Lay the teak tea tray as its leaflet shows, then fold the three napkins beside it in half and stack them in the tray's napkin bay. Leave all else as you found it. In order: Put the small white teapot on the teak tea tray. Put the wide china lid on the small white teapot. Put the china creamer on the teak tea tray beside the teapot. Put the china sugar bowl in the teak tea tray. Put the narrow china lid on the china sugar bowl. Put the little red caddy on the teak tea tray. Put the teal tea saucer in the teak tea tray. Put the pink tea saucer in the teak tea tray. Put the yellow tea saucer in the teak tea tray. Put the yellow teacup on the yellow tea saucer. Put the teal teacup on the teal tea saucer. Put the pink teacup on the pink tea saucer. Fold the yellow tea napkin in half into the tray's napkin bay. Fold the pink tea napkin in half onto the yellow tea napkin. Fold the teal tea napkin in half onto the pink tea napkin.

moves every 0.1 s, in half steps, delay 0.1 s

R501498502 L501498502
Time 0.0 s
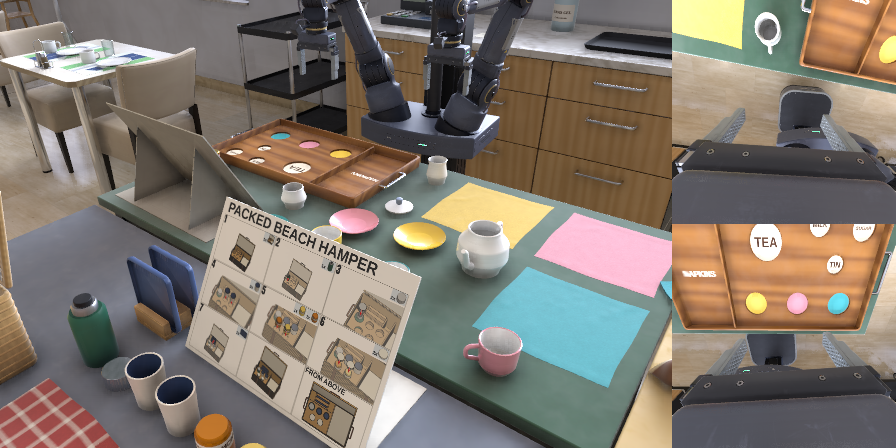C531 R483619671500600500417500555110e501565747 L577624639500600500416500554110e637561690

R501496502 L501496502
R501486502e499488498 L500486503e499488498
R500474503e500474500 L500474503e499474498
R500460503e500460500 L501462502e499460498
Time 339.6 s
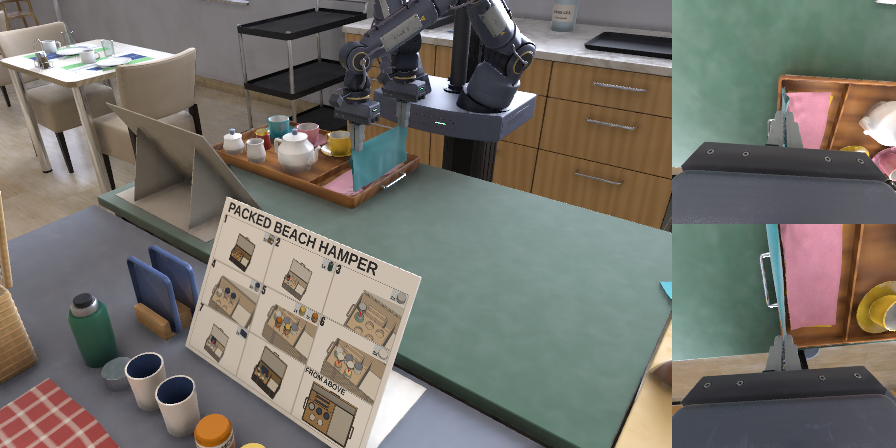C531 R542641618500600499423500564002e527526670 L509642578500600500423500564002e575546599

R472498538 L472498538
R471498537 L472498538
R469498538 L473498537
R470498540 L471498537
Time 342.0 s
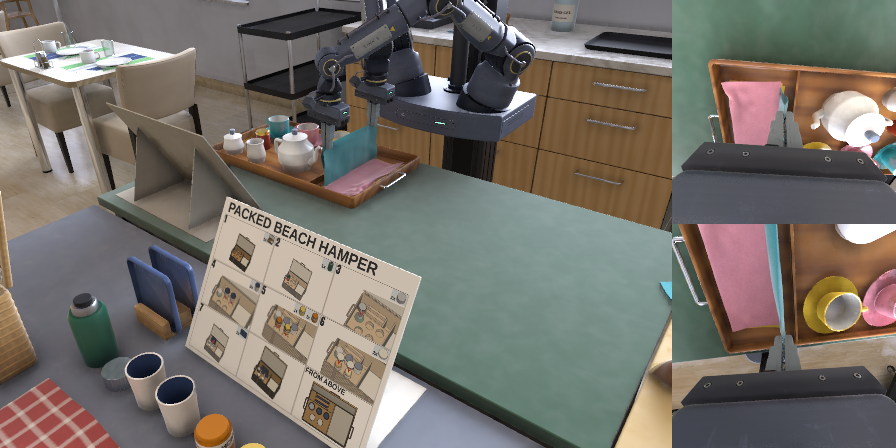C531 R525650639491599508423488562002e524524674 L492650598491599508423488562002e565553603

R520516486510500512500 L521516485510500512500
R520516486509500514500 L520516486511498514500
R520516486510500515500e535522454 L520516486511500514500
R518518488511500514500e533526455 L518516488510500515500
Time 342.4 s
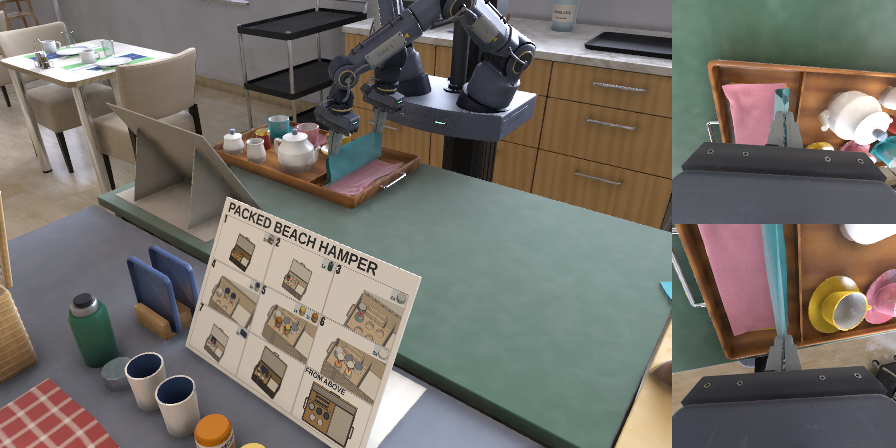C531 R528653636482597514424478561002e532528664 L496653595482597514424477561002e572553595

R518518488511500514500 L517516489510500515500
R517518489511500514500 L517518489513500516500
R515518490511498514500 L517518489513500516500
R515520490511500514500 L515520490513500516500
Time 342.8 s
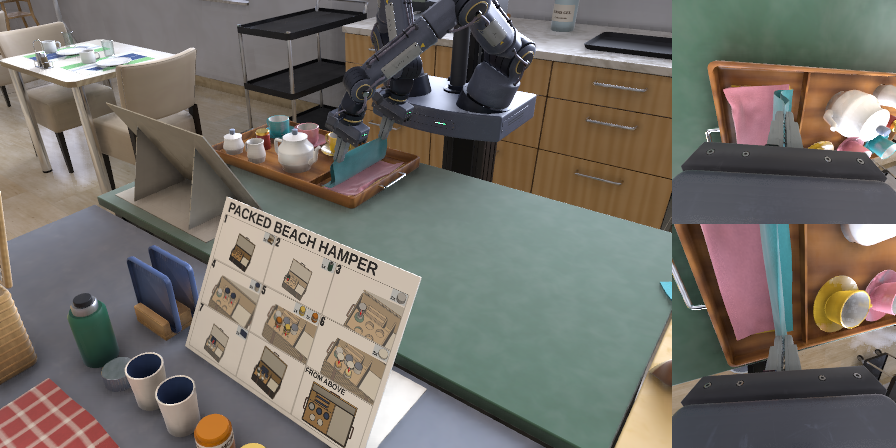C531 R532657633473594522427465559002e541534656 L499657593472594522427465559002e579556587

R514520491513500516500 L512520493511500514500
R512518493513500516500 L512518493511500514500
R511518494511500514500 L512516493511500514500
R511518494511500514500 L511516494513500516500
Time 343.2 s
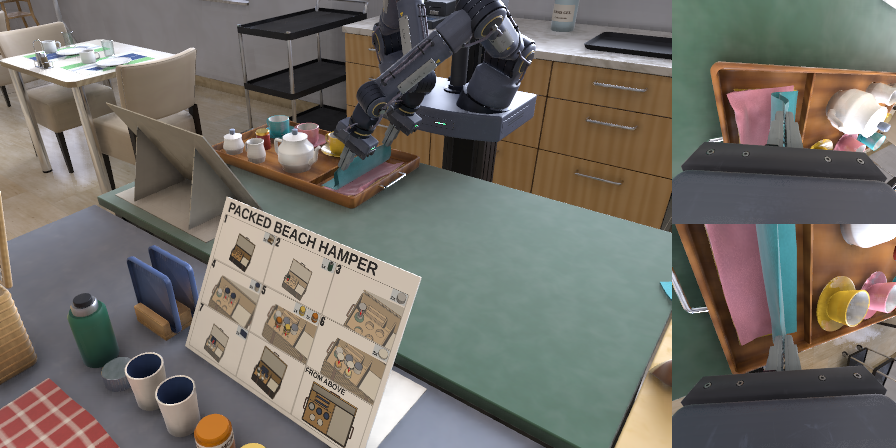C531 R535662631462587531432451555002e549541648 L502662590462587530432451555002e586562579

R511518494510500515500 L509518495513500516500
R509516495509500514500 L509518495511500514500
R509516498510500512500 L509516495510500512500
R507516497509500511500 L507514497510500512500
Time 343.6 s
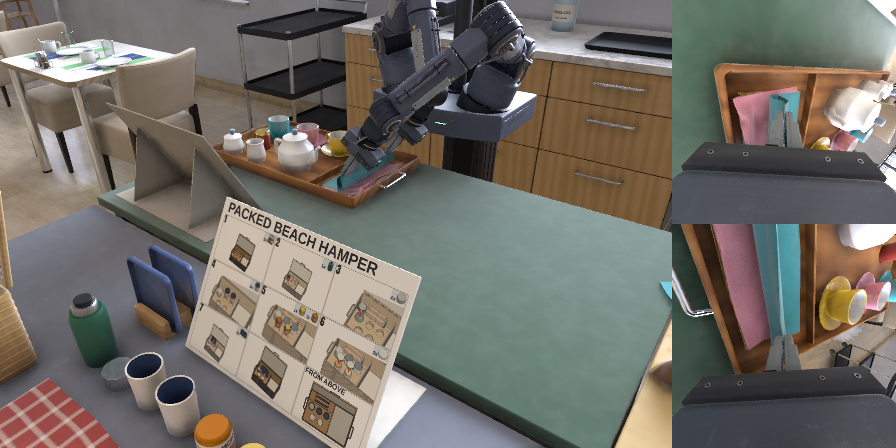C531 R536665630454581536437442551002e556549643 L504665589454581537437441551002e593571572

R507514497509500511500 L507514497509500511500
R506512498509500511500 L506512498509500511500
R506512498509500511500 L504510499506500511500
R506512498508500509500 L506510498506500511500
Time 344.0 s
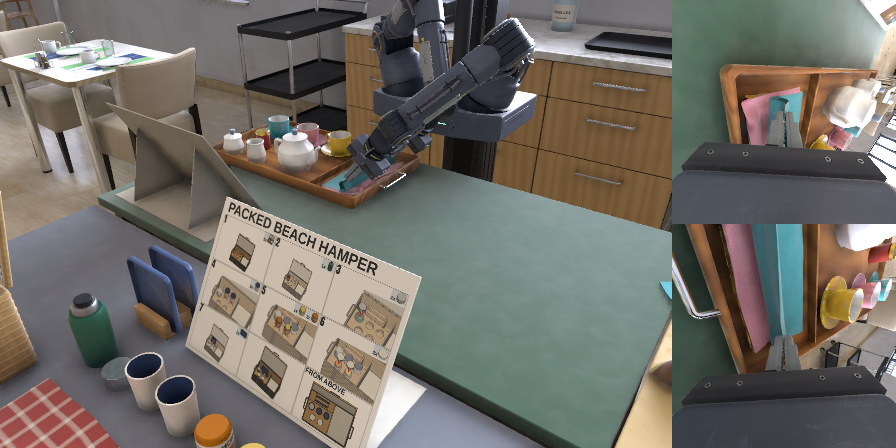C531 R538669628447574542443432546002e561556639 L505669588447574542442433546002e599579567

R504510499505500506500 L504508499506500508500
R501506502504500505500
hold
hold
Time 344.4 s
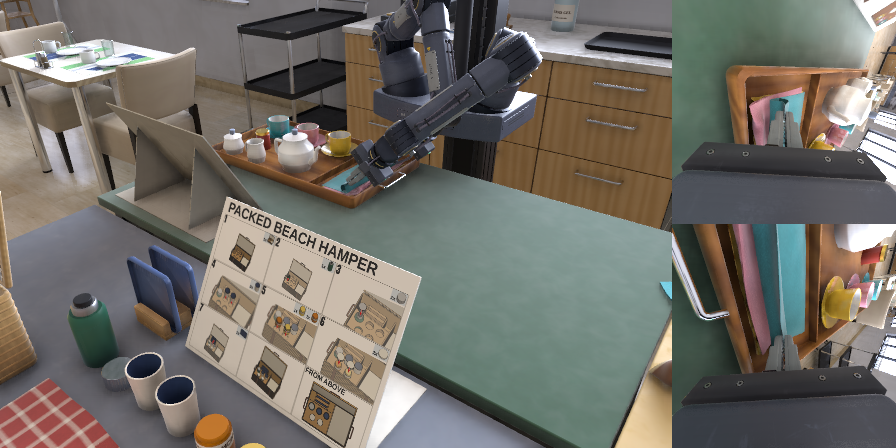C531 R539670628445571545445429544002e563559637 L506670587445571544445429544002e602582566

hold
hold
hold
hold
L500500503
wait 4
R503498500 L504498502
R506498498 L507498499
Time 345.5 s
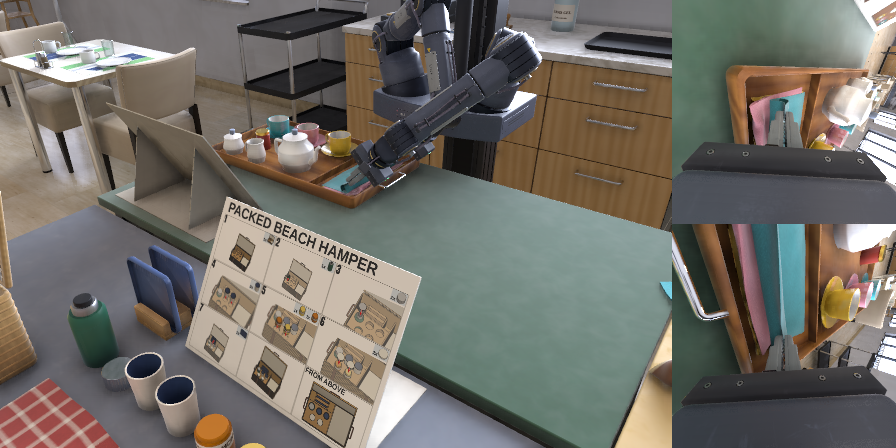C531 R539670628445571545445429544002e563559637 L506670587445571544445429544002e602582565

R509498495500498500500 L509498495
R511500494499498498514 L511500494500500500515
R509500495499500498510 L508500494498500501510
R507500497 L507498497
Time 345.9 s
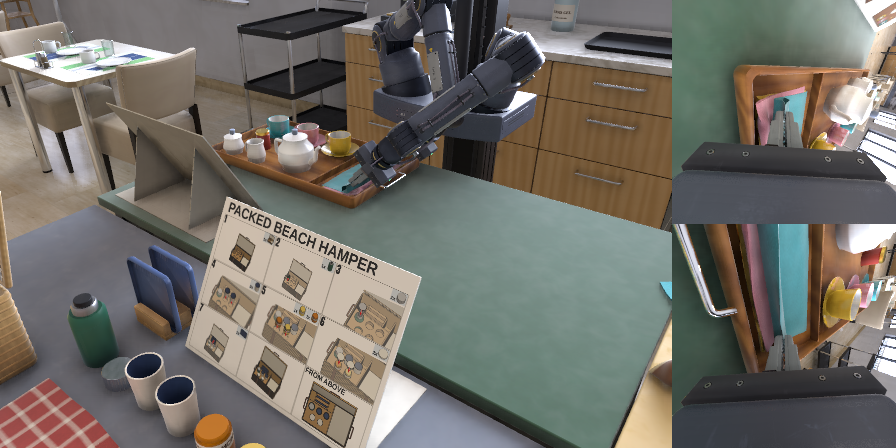C531 R541670626445571544444430544012e563560637 L508670586445571544445429545002e604582565

L504498499500500500500
R501498502 L501498502
hold
hold
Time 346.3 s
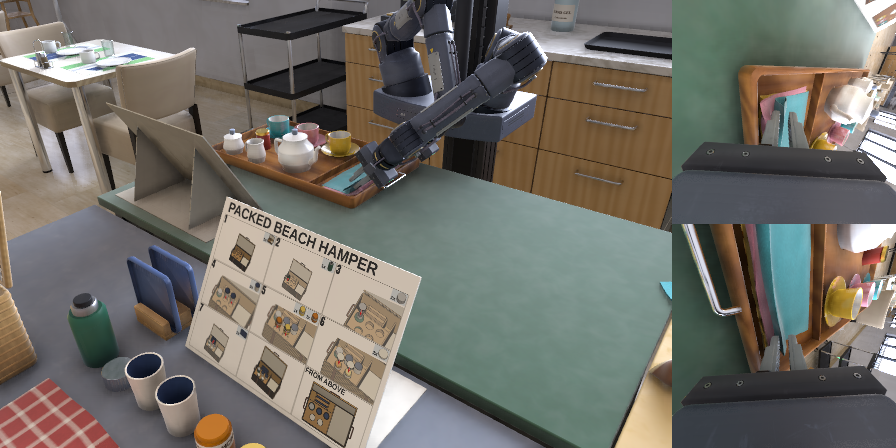C531 R541670626445571544444430544012e563560637 L508670585445571544445429544012e604582565

hold
L501498502
R504494499 L504492499
R509486495 L509486495
R515478490 L515478490
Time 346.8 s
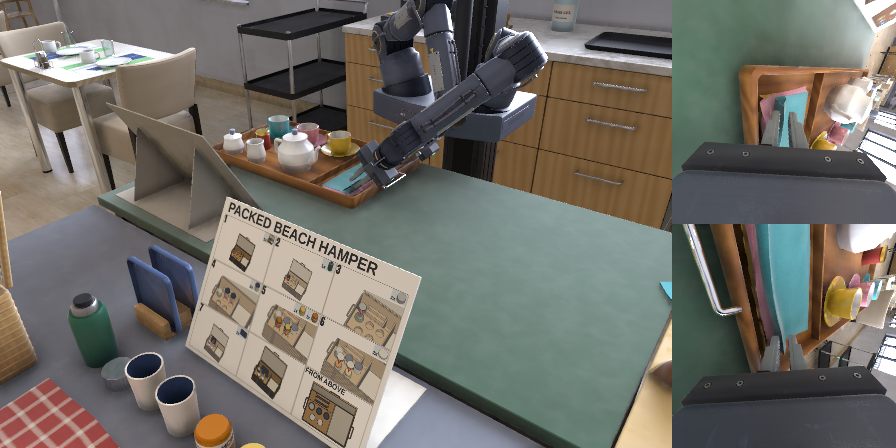C531 R542669625445571544445430544012e564559638 L509669585445571544445429544012e605581565

R520474486499500498504 L520474486499500498504
R521470485495500494500 L521470485494500492500
R521470485489500486510 L521470485489500486510
R520472486484500480500 L518472488484500480500
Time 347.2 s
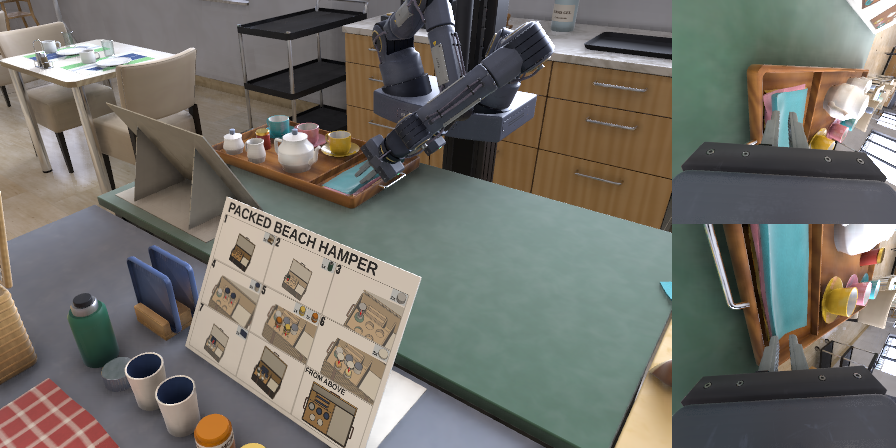C531 R547663621450577540440436548022e563554640 L514663581450576540440436548016e607573567

R518474488480500475507 L518474488481500477517
R517472489480500475500 L517474489480500475500
R517468489479500474511 L517470489479500474511
R517464492480500475500 L518464493479502474500
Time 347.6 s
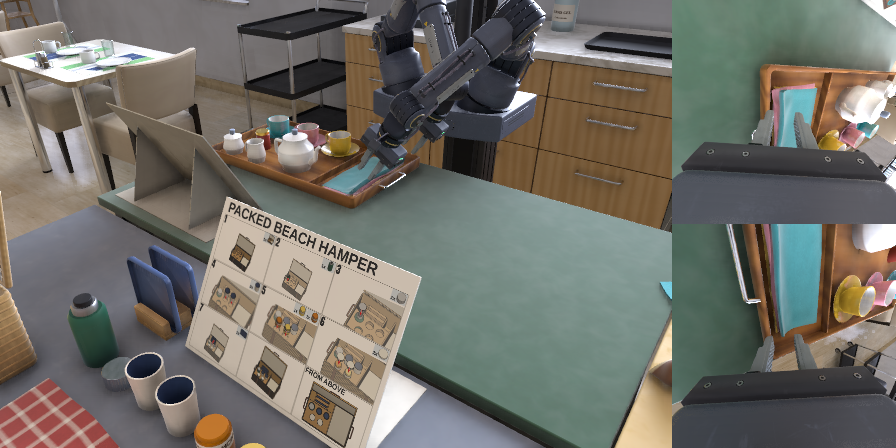C531 R550657619465589528430455556040e555544646 L518657578464589528430455556040e600559575

R516458495479500474513 L517456496479500474513
R516452500480500475500 L516450500479500474500
R515446503480500475514 L514446501479500474514
R514444504480500475500 L513444503480500475500
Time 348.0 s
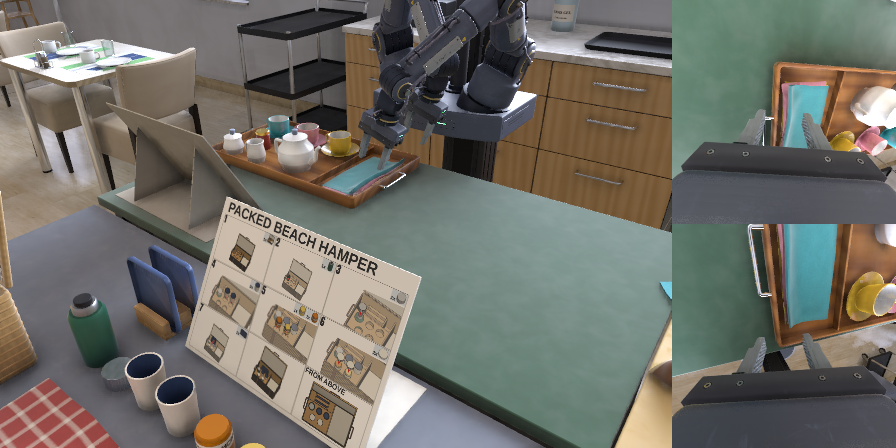C531 R554647618482597514424477561067e546533657 L521647577481597514424477561067e594546586

R513444503480500475509 L515444503480500475509
R513448503482500478500 L514448504482500478500
R513458503485500481505 L511456504485500481505
R510470502489500486500 L508470501489500486500
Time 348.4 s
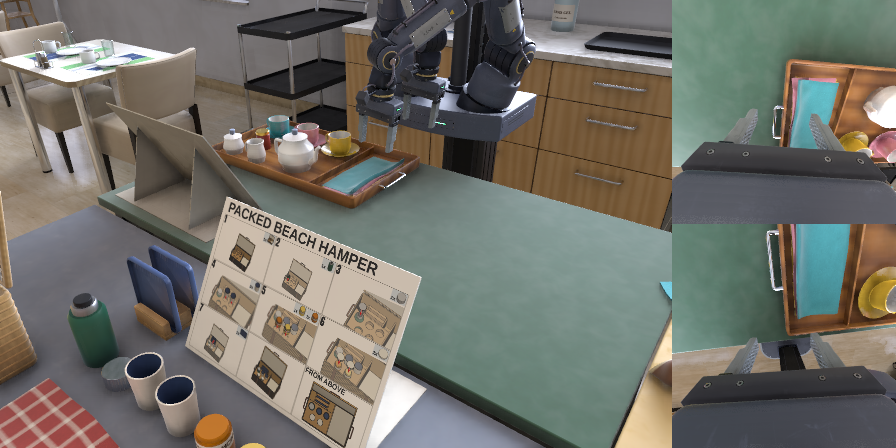C531 R556637618497600502422496562080e537525669 L523637578496600502422495562080e591539595

R506478501492500491500 L506478501491500489500
R504486502 L504488502
R501494502499500498500 L503494503
R501498502
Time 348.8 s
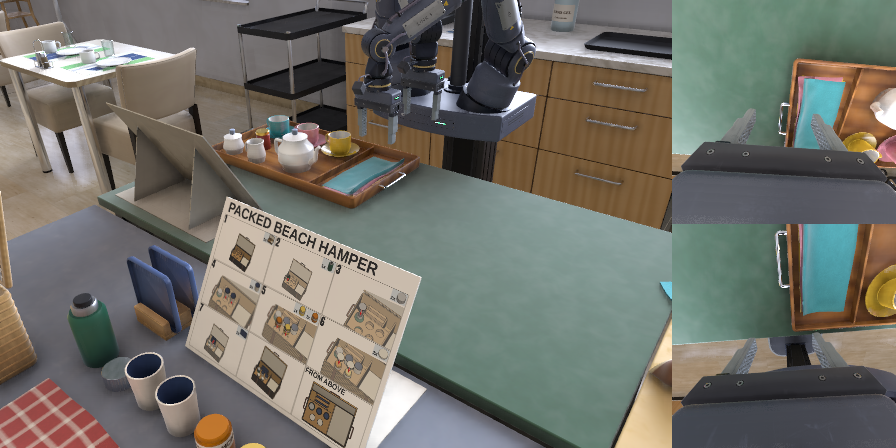C531 R557635618500600500422500562080e534523672 L524635578499600500422500563080e590537598

hold
hold
hold
hold
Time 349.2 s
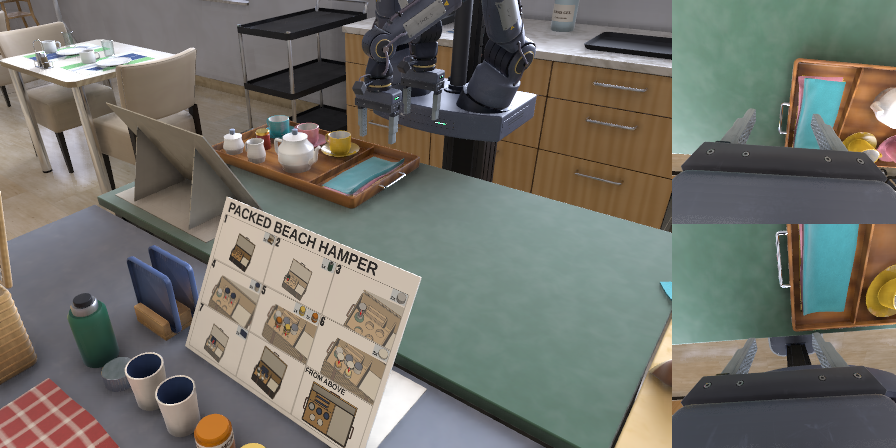C531 R557635618500600499422500562080e534523672 L524635578499600500422500563080e590537598

hold
hold
hold
hold
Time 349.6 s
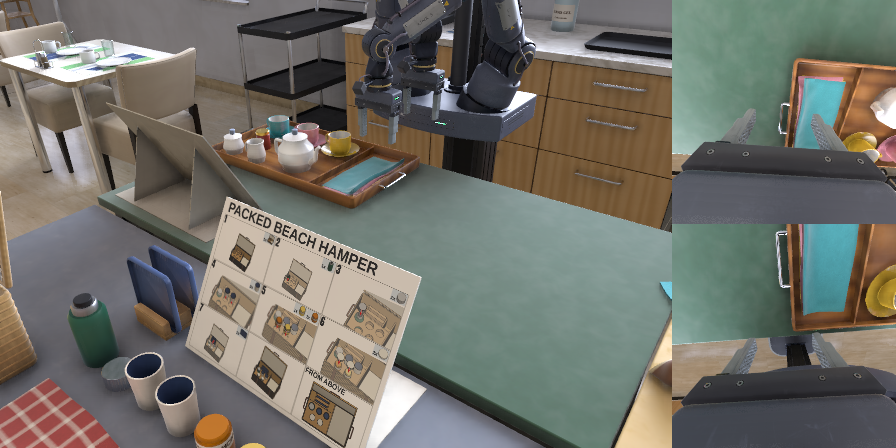C531 R557635618500600499422500562080e534523672 L524635578499600500422500563080e590537597

done
